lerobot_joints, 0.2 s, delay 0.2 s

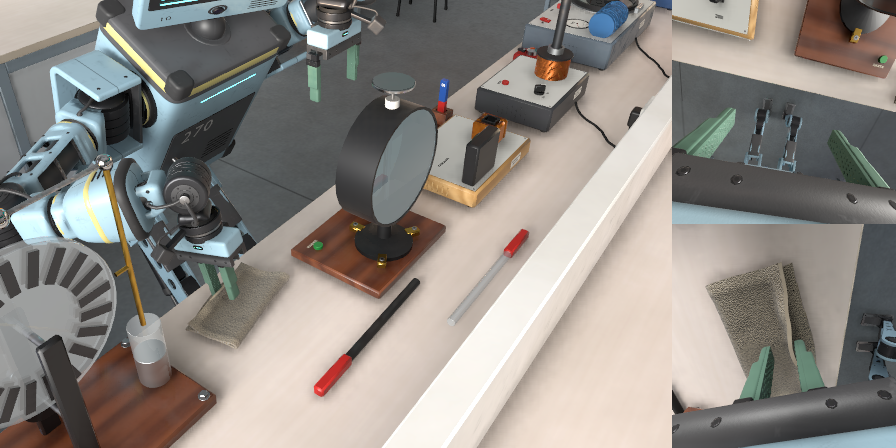R joints 109 70 -66 113 85 -93 120, 495 -368 31, 20 5 -98, -96 -18 -20, 26. L joints 155 17 -87 90 124 -102 78, 431 36 240, 0 0 -100, 0 -100 0, 110. Torso joints 352. Camera 1143 -936 820, -47 64 -61, 81 59 1
{"right_j1.pos": 108.6, "right_j2.pos": 70.3, "right_j3.pos": -66.0, "right_j4.pos": 113.0, "right_j5.pos": 85.3, "right_j6.pos": -92.6, "right_j7.pos": 120.3, "right_grip.pos": 23, "left_j1.pos": 155.4, "left_j2.pos": 17.0, "left_j3.pos": -87.1, "left_j4.pos": 90.1, "left_j5.pos": 123.6, "left_j6.pos": -101.9, "left_j7.pos": 77.6, "left_grip.pos": 100, "t1.pos": 351.6}

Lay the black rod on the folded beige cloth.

{"right_j1.pos": 110.6, "right_j2.pos": 71.3, "right_j3.pos": -64.2, "right_j4.pos": 114.3, "right_j5.pos": 87.4, "right_j6.pos": -94.9, "right_j7.pos": 120.8, "right_grip.pos": 32, "left_j1.pos": 154.6, "left_j2.pos": 17.2, "left_j3.pos": -87.5, "left_j4.pos": 90.8, "left_j5.pos": 123.2, "left_j6.pos": -101.2, "left_j7.pos": 77.7, "left_grip.pos": 100, "t1.pos": 357.9}
